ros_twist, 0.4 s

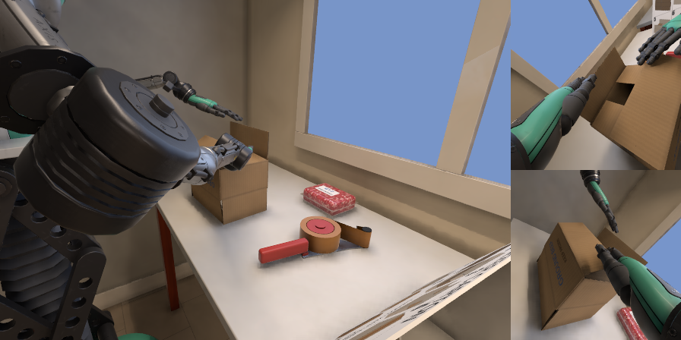R 428 -80 170, 28 38 -88, 56 68 48, 26, tips 56 104 74, 26 142 98, 3 150 106, -18 142 101, -40 123 85. L 516 160 250, 11 -19 -97, -72 66 -21, 30, tips 56 -104 74, 27 -143 97, 4 -154 102, -17 -143 100, -40 -123 85. Base. Camera 39 -647 435, 61 72 -34, 77 -64 1

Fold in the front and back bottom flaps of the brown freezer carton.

right_twist: {linear: {x: 0.007, y: 0.001, z: -0.018}, angular: {x: 0.00, y: 0.06, z: 0.00}}
right_gripper: {position: 0.022}
right_thumb: {thumb_x: 0.000, thumb_y: 0.000, thumb_z: 0.000}
right_index: {index_x: 0.000, index_y: 0.000, index_z: 0.000}
right_middle: {middle_x: 0.005, middle_y: 0.004, middle_z: -0.004}
right_ring: {ring_x: -0.001, ring_y: 0.001, ring_z: -0.001}
right_little: {little_x: 0.000, little_y: 0.000, little_z: 0.000}
left_twist: {linear: {x: -0.015, y: -0.182, z: 0.001}, angular: {x: 0.01, y: 0.10, z: 0.99}}
left_gripper: {position: 0.030}
left_thumb: {thumb_x: -0.003, thumb_y: 0.001, thumb_z: 0.000}
left_index: {index_x: 0.000, index_y: 0.000, index_z: 0.000}
left_middle: {middle_x: 0.000, middle_y: 0.000, middle_z: 0.000}
left_ring: {ring_x: -0.002, ring_y: -0.002, ring_z: -0.002}
left_little: {little_x: 0.000, little_y: 0.000, little_z: 0.000}
cmd_vel: {linear: {x: 0.000, y: 0.000}, angular: {z: 0.000}}
